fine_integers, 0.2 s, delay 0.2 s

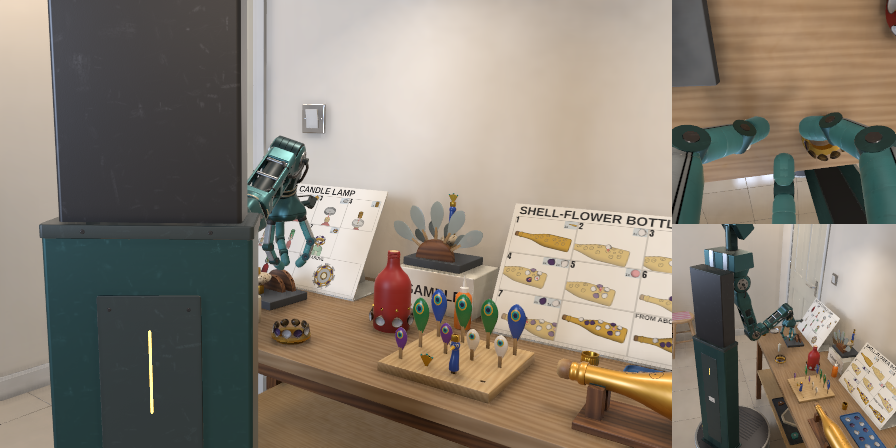R 434 -148 136, -3 -10 -99, -96 -28 6, 30, tips 0 -23 151, 20 12 151, -20 12 151. Base. Camera -835 -166 424, 99 -7 -16, -6 -100 2
43379,-14820,13631,24314,-18247,496,2960,0,-2265,15096,2015,1164,15074,-2024,1169,15081,0,0,0

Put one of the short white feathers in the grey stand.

35126,-20897,14535,24150,-17759,181,3365,0,-2551,15306,2191,1279,15277,-2202,1256,15283,-11,0,0
